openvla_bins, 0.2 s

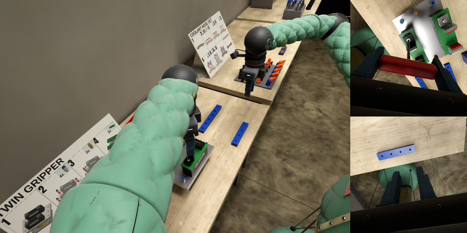R 299 -103 807, 11 72 69, 55 -62 56, 28. L 33 72 610, 11 71 69, -25 -66 71, 83. Base. Camera 738, -11 -71 -70

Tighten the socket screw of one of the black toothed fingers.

128 128 128 128 128 128 64 129 128 127 137 188 188 139 128 128 128
